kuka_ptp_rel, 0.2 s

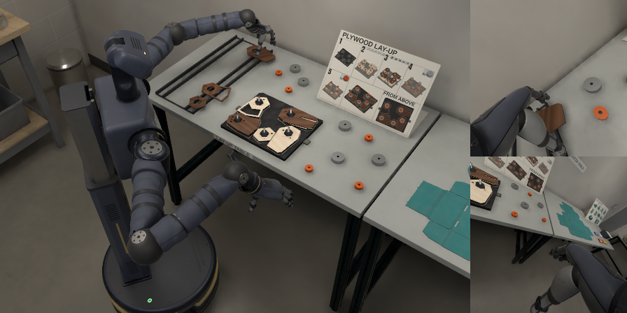R joints 82 107 -68 131 -95 66 -153, 382 -419 155, 0 0 -100, 100 0 0, 96, tips 15 -12 123, 21 106 124, 4 106 125, -13 107 122, -28 104 102. L joints 87 50 -81 60 60 -67 44, 702 475 97, 0 0 -100, -86 -51 0, 93, tips 15 7 125, 24 -101 126, 6 -101 125, -10 -40 66, -21 -39 59. Torso joints 626. Base. Camera 39 -1302 1351, 18 67 -72, 95 -31 -4

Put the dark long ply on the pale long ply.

L: PTP_REL {A1 -1.49, A2 0.33, A3 1.96, A4 -7.80, A5 2.41, A6 4.42, A7 -8.63}
L: GRIP(93.3)
